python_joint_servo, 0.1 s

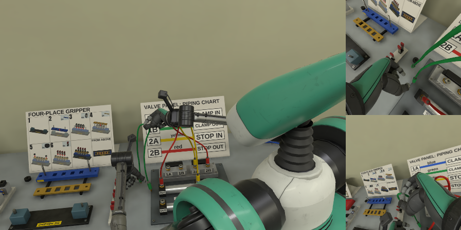R joints 75 21 -67 100 19 -75 131, 607 60 1171, 53 66 -53, 78 -63 0, 0, tips 18 36 107, 19 51 109, 7 44 66, -10 42 58, -22 40 53. L joints 42 27 -32 88 40 -80 74, 581 123 948, -6 -60 -80, -80 -45 40, 13, tips 15 -27 124, 15 -66 126, 7 -43 74, -10 -40 66, -22 -40 59. Torso joints 324. Base. Camera -236 436 1673, 76 -46 -45, -54 -84 -6
right.servo_j([1.308, 0.370, -1.176, 1.740, 0.326, -1.314, 2.286])
right.gripper.move(0.000)
right.move_thumb(0.018, 0.036, 0.107)
right.move_index(0.019, 0.051, 0.109)
right.move_middle(0.007, 0.044, 0.066)
right.move_ring(-0.010, 0.042, 0.058)
right.move_little(-0.022, 0.040, 0.053)
left.servo_j([0.733, 0.471, -0.564, 1.537, 0.704, -1.398, 1.290])
left.gripper.move(0.013)
left.move_thumb(0.015, -0.027, 0.124)
left.move_index(0.015, -0.066, 0.126)
left.move_middle(0.007, -0.043, 0.074)
left.move_ring(-0.010, -0.040, 0.066)
left.move_little(-0.022, -0.040, 0.059)
torso.move(0.324)
base.move(0.000, 0.000, 0.000)

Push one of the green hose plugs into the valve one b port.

right.servo_j([1.307, 0.369, -1.177, 1.740, 0.325, -1.314, 2.287])
right.move_thumb(0.018, 0.041, 0.104)
right.move_index(0.020, 0.046, 0.106)
right.move_ring(-0.010, 0.043, 0.058)
left.servo_j([0.787, 0.410, -0.579, 1.369, 0.796, -1.359, 1.118])
left.gripper.move(0.012)
left.move_little(-0.021, -0.040, 0.058)
